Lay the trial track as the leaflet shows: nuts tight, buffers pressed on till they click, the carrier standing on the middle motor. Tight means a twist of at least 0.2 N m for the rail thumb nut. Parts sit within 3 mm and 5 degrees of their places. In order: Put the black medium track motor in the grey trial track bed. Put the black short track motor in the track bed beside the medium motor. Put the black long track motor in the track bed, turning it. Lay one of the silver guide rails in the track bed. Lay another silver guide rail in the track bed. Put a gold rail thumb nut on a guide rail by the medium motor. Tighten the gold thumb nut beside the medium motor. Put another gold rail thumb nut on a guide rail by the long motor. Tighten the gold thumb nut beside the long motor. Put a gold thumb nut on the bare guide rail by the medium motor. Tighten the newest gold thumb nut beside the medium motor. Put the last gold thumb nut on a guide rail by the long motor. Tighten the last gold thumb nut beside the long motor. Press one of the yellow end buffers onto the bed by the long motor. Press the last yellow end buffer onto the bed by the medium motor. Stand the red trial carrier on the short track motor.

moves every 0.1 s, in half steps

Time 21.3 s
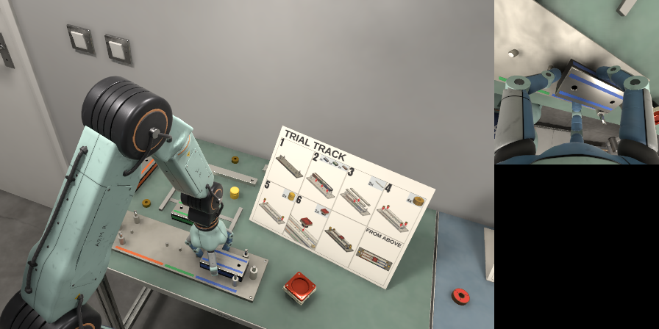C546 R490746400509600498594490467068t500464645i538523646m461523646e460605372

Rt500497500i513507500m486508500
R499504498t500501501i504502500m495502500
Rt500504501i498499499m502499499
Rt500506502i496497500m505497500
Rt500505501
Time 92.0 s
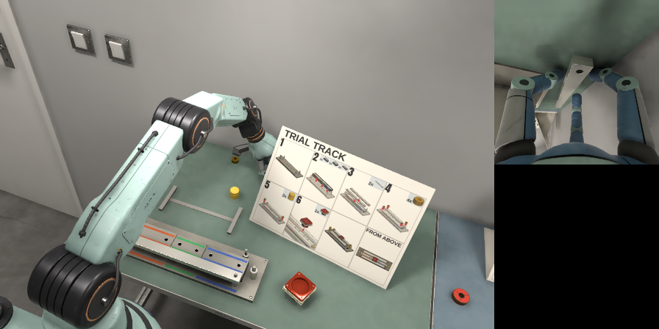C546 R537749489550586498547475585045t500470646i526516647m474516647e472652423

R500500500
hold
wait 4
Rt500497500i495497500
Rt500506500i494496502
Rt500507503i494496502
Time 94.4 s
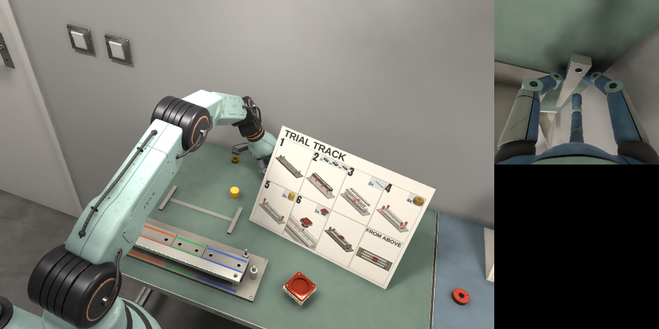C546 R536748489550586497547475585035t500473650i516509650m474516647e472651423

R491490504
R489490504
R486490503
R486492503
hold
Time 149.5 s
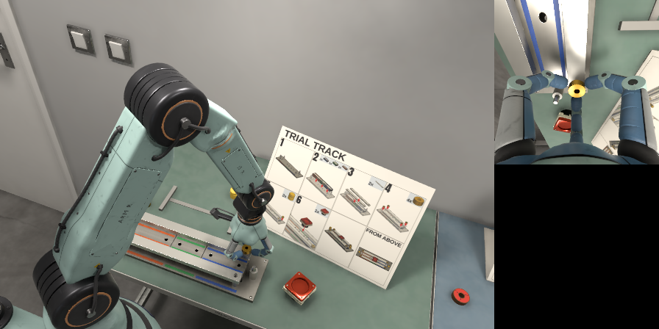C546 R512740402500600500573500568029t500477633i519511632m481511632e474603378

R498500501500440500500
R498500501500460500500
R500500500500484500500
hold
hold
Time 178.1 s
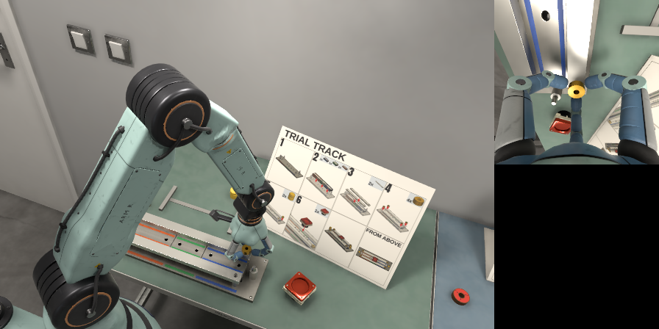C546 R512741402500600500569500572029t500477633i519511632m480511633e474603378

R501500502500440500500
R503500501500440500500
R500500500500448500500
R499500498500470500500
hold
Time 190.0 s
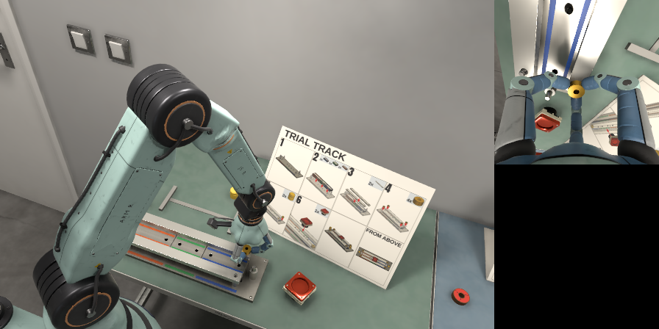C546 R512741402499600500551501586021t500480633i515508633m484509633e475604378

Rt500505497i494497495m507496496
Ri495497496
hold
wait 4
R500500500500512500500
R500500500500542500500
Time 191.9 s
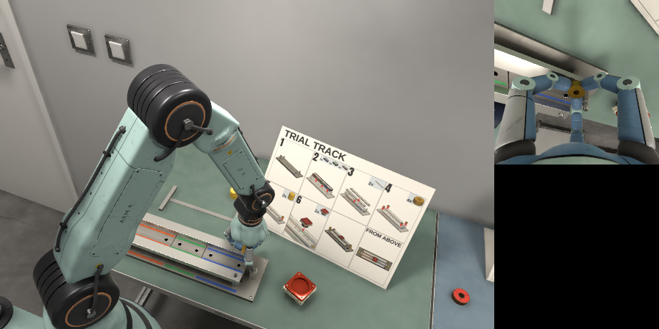C546 R512741402500600501587501450018t500482632i515507632m485509632e475604378

R500500500500578500500
R500500500500580500500
R500500500498580501500
R500500500498580501500
R500500500500580500500
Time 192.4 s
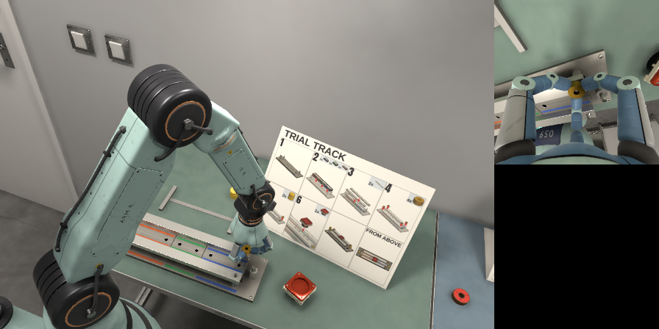C546 R512741402500600500529500404018t500483632i515507632m485509632e475604378

R499500498500580500500
R500500500500580500500
R500500500500580500500t500505497i492499496m506494496
R500500500500578500500i491498495m507494495
R500500500498566501500
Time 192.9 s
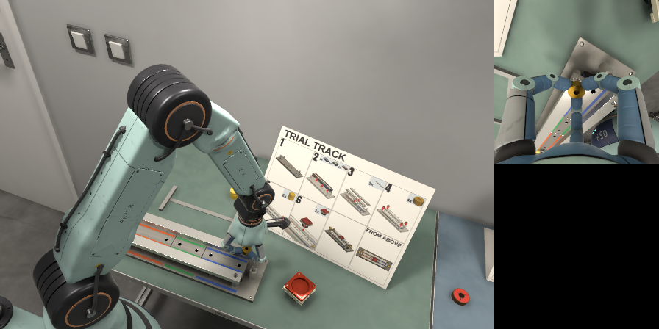C546 R512741402500600501458500409018t500483632i515508632m485509632e475604378

R500500500498536501500i492498496m506494496
R500500500500510500500t500503498i494500497m504495497
hold
Rt500504497i493499496m505495496
Rt500503499i496499498m504497498
Rt500501500i499500500m501500500
Rt500498500i502501500m499501500
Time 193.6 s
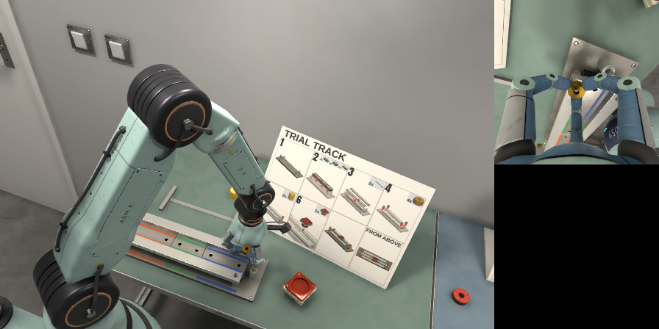C546 R512741402500600500450500414020t500482632i515508632m484509632e475604378

Rt500496500i503502500m497502500
Ri503502500
Ri502501500
Rm498501500
hold
Rm498501500
Rm499500500
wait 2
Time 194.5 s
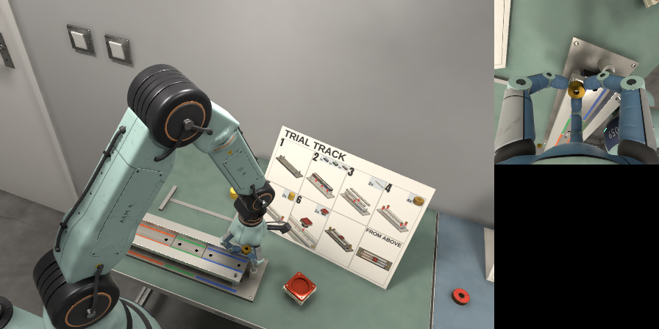C546 R512741402500600500449500414027t500478632i518510632m480511632e475604378

R500500500500490500500i501501500
R500500500500468500500
R500500500500446500500
R500500500500438500500i501500500
R500500500500438500500
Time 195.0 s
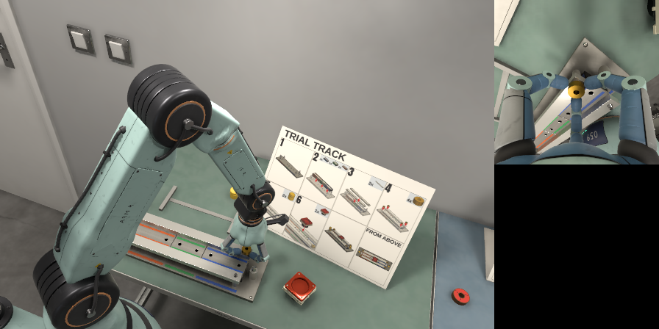C546 R512741402500600500482500402028t500478632i519511632m480511632e475604378

R500500500500440500500
R500500500500440500500i500501501m500500501
R498500501500440500500
R498500501500438500500
R500500500500438500500
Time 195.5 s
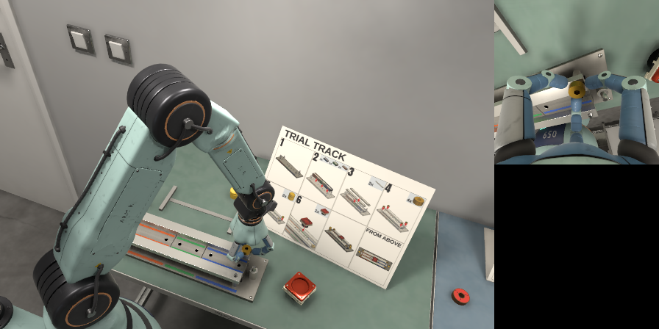C546 R512741403500600500538500408030t500476633i519511633m480511632e475604378

R499502498501440502500t500501500m500501501
R496502495501440502500m500501500
R499500496500516500500t500503499
Rm503501500
Rt500504498m502500500
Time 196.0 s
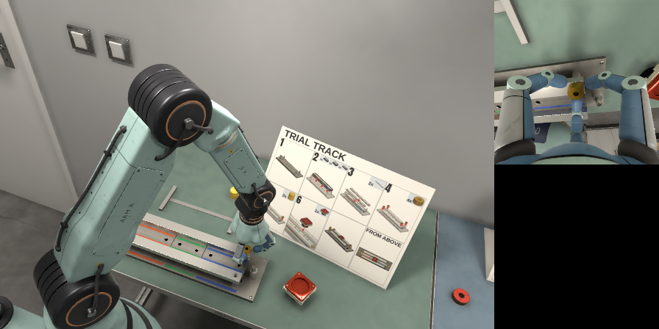C546 R513741403500600500552500415031t500476634i519511633m480512633e475604378

hold
R497500499
R497500499500506500500t500504498
R499500498500522500500m501498500
R499500498500534500500t500504497m500498499
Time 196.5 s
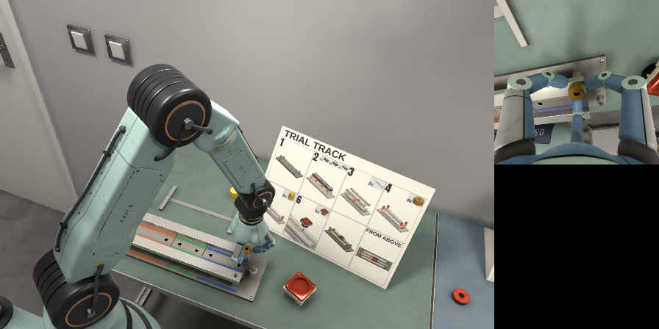C546 R513741403500600500546500411030t500477633i519511633m481513633e475604378

R499500498500538500500
R500498500500540500500t500499500
R501498502500540500500
R501500502498532501500t500498502i501500500
R500502500498516501500
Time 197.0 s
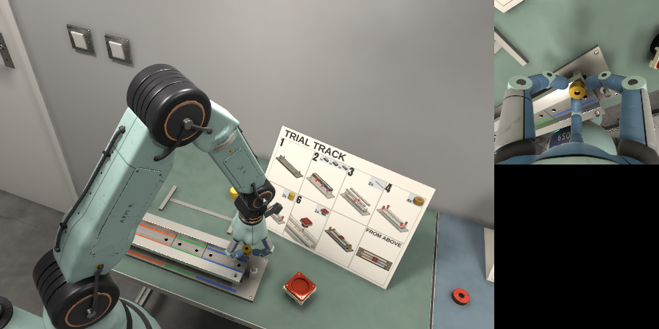C546 R513741403500600500512500401028t500478632i519511633m480511632e475604378

Rt500499501
R500500500
hold
Rt500505500i495497500m504498501
hold
Rt500505500m502499500
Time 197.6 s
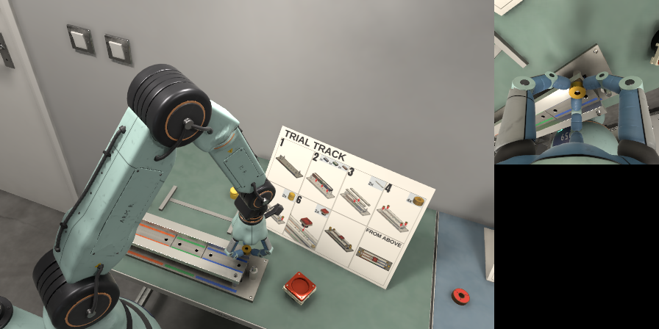C546 R513741403500600499511500401022t500482633i516509633m482510633e475604378

Rt500504500i495497500m499501500
Rt500504500i499500500m499501499
Rt500504500
Rt500500499i497498498m503498498
Rt500502497i494496496m507496497
Rt500504496i490494494m510494495
Ri491495494m509495495
Rt500503498i493496496m507497497
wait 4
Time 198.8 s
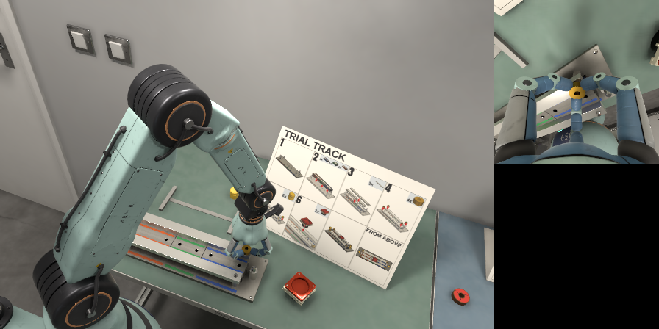C546 R513741403500600500511500401018t500485632i514507632m482510632e475604378

R500500500500510500500
R500500500500530500500
R500500500500548500500
R500500500500556500500
R500500500500556500500t500504498i492497495m507495496
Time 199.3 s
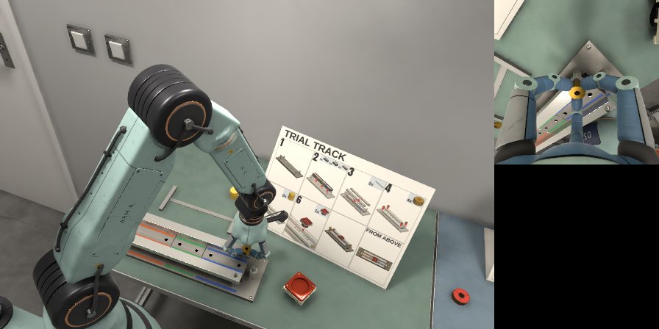C546 R513741403499600500480500402018t500485632i514507633m483510632e475604378

R500500500500556500500t500504497i491497494m508494495
R500500500499548498500t500505497i490496494
R500498500499526498500
R500498500500508500500
hold
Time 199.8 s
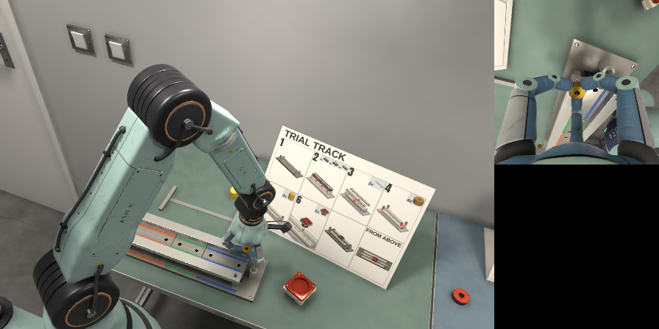C546 R513741402500600500449500414018t500485632i514507632m483510632e475604378

Rt500503498i492498496m506496497
R500500500t500502499i495499498m504497498
Rt500501500i499500500m501499500
Rt500498500i501501500m499501500
Rt500496500i503502500m497502500
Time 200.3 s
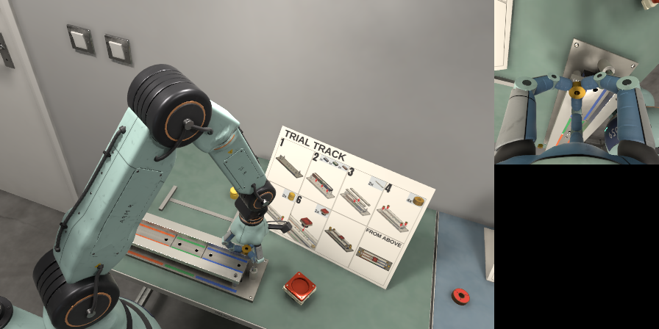C546 R513741402500600500449500414021t500483632i515508633m482511633e475604378

Rt500495499i504502499m496502499
hold
Rt500497500i503502500m499500500
Rm502499500
hold
Ri500501500
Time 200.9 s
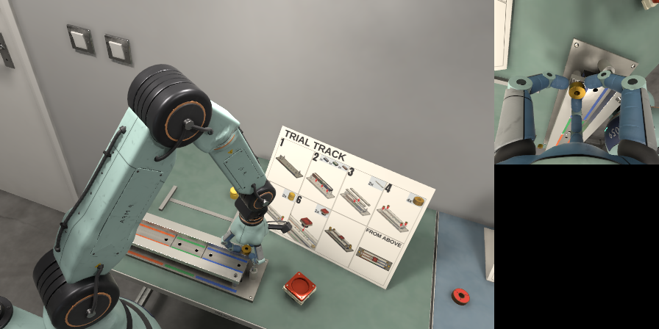C546 R513741402500600500449500414028t500478632i520510633m480511632e475604378

Rt500499500i500501500
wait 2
R500500500500492500500
R498500501500470500500
R498500501500452500500
R497500499500446500500
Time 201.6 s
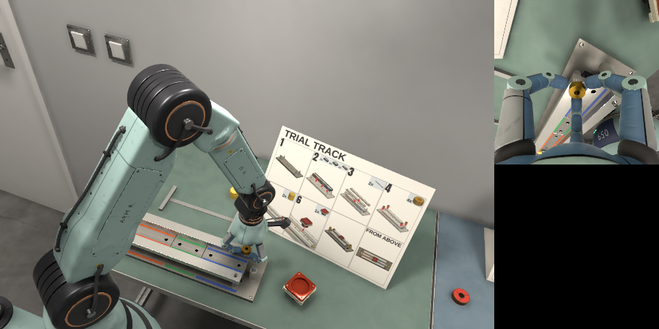C546 R513741402500600500467500406029t500477632i519511633m481511632e475604378

R497500499500444500500
R499500498500444500500
R500500500500446500500
R500500500502444499500
R498500501502444499500
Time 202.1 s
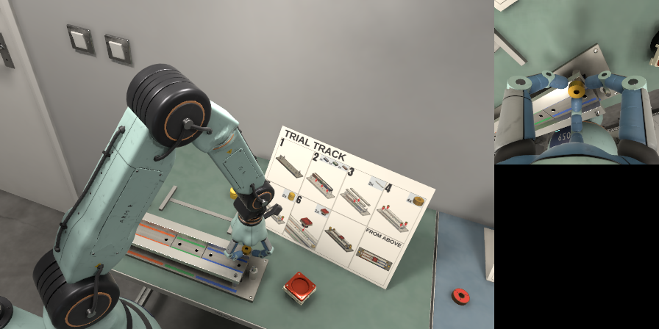C546 R512741402500600500519500402029t500477632i519511633m481511632e475603378

R500500500500446500500
R500500500500446500500
R500500500500444500500
R500500500500444500500
R500500500500446500500
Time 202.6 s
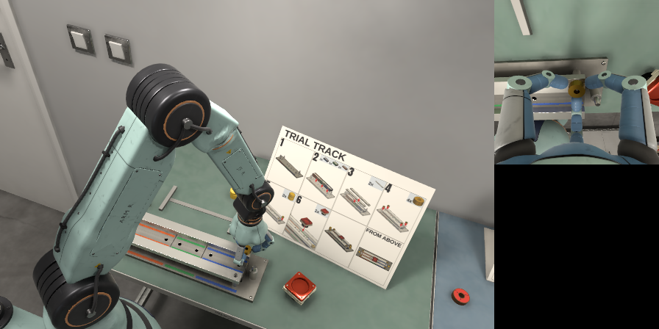C546 R512741402500600500565500424029t500477632i519511633m481511632e475603378

R500500500500446500500
R500500500500444500500
R501500502500444500500
R501500502501444502500
R500500500501446502500
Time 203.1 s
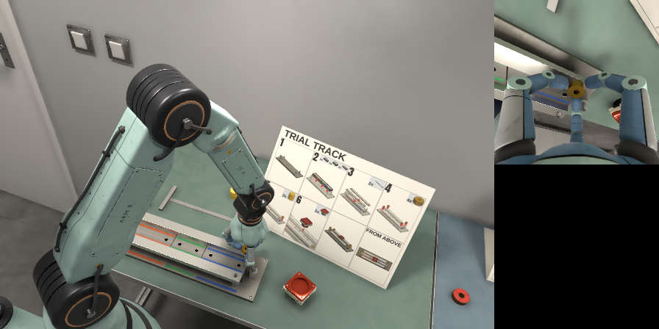C546 R512741403500600500595500467029t500477632i519511632m481511632e475603378

R499500498500446500500
R499500498500446500500
R500500500500444500500
R500500500500444500500
R500500500500444500500
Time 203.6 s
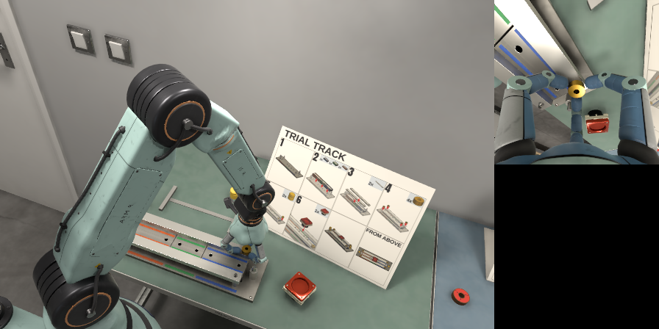C546 R512741402499600500598501519029t500477632i519511632m481511632e475603378

R500500500500454500500
R501500502500476500500
hold
R500500500500498500500
hold
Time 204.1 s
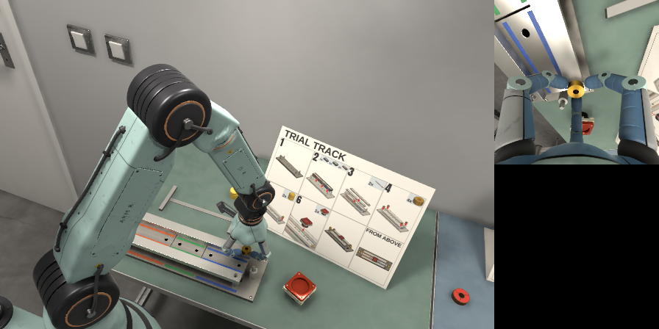C546 R512741402499600500592501540029t500477632i519511632m481511632e475604378

hold
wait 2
Rt500505500i496498500m504498500
hold
Ri496498500
Rt500499500i496497500m504498500
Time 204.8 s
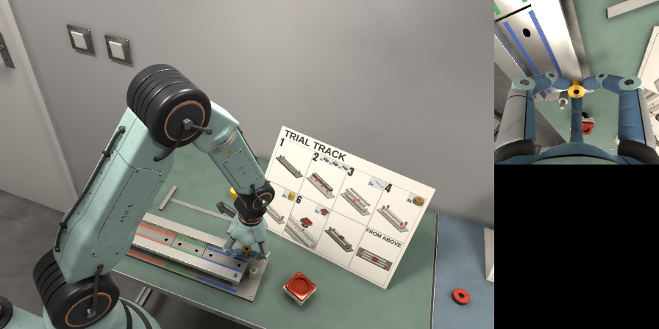C546 R512741402499600500592500540021t500481633i516509633m484509633e475604378

Rt500498500i496497500m499500500
Rt500501499i498499498m502499498
Rt500505498i495497496m506497496
Rt500506497i493496494m508496495
Rt500504498i494497496m506497497
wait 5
R500500500500512500500
R500500500500540500500
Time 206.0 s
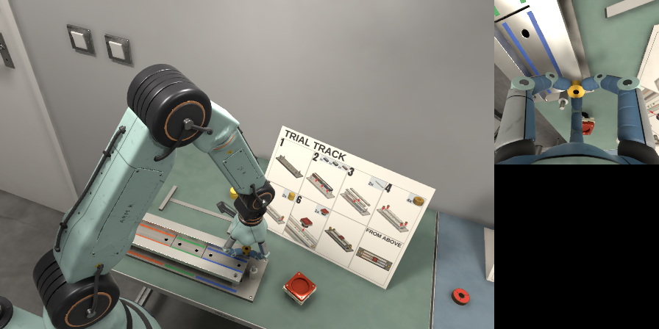C546 R512741402499600500593501536019t500482632i515508632m485509632e475604378

R500500500500564500500
R500500500500574500500
R499500498500574500500t500504498i493497496m506495496
R499500498500574500500t500505497i492497495m507495495
R500500500500574500500
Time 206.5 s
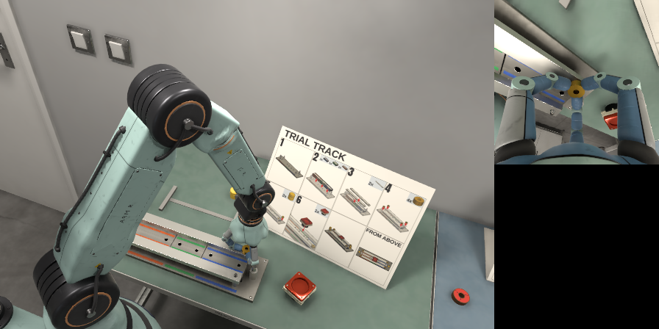C546 R512741402499600500596501472019t500482632i515508632m485509632e475604378

R500500500500572500500
R500498500500574500500
R500498500500574500500
R500498500500574500500
R500498500500576500500
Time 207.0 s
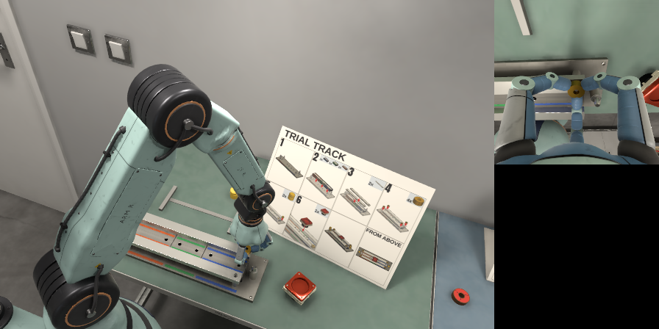C546 R512741402500600501556501417018t500482631i515508632m485509631e475604378

R500500500498576501500
R499498498498574501500
R500498500499572498500
R500500500499574498500
R500498500500574500500
